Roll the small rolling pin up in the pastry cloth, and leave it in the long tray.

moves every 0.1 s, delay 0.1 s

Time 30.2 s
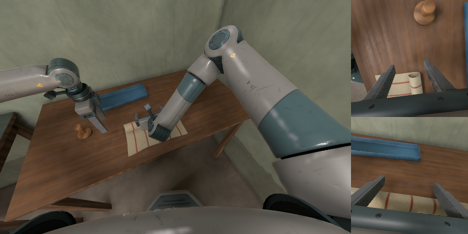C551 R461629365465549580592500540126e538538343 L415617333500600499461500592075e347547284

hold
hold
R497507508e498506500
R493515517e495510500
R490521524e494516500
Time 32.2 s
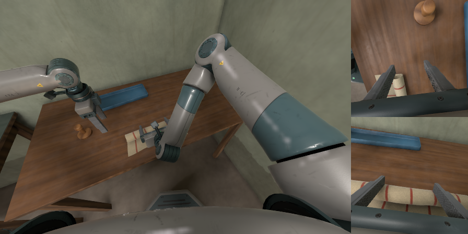C551 R470632346465549580592500540126e531542342 L415617333500600499461500592075e347547284

R498487506
hold
R500496502
hold
hold
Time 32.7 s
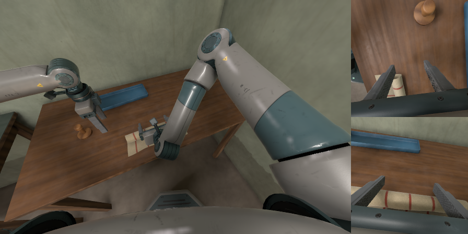C551 R469628347465549580592500540126e533539342 L415617333500600499461500592075e347547284

R501499499
R499503504
R495509513500499500500e501502500
R491517522e494500498
R487523529e482495494
R489525525e473493491
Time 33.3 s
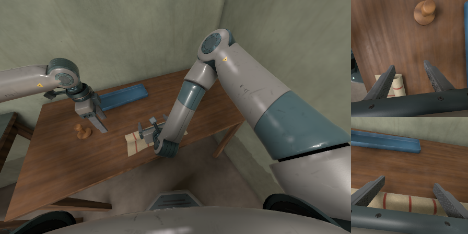C551 R468631351465549580591500540126e532539342 L415617333500600499461500592075e347547284

R493523515e469494489
R501516500e475496491
R507506487e486500495
R513497475e498504500
R517491464e505509503
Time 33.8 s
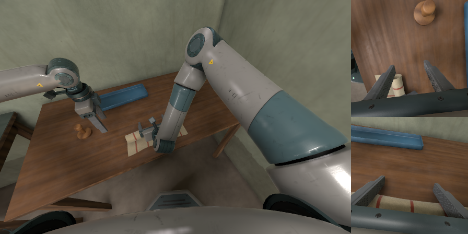C551 R465639356464549580591500541126e523537338 L415617333500600499461500592075e347547284

R520488457e505513503
R521487454e507521504
R521487454
R521488455e504527503
R518489460e501526501
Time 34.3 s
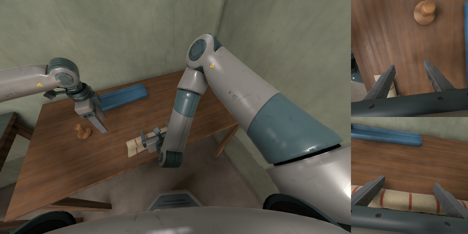C551 R472635340464549580591500541126e524542340 L415617333500600500461500592075e347547284

R514491469e499521500
R509490482e499507500
R502486496
R498485504
hold
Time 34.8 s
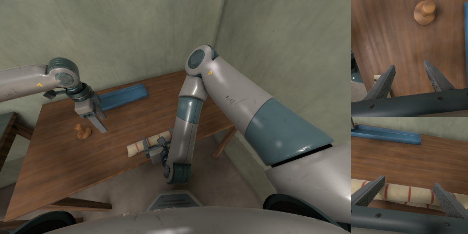C551 R477631329464549579591500541126e524548340 L415617333500600499461500592075e347547284

R500494502
hold
hold
hold
R495506512
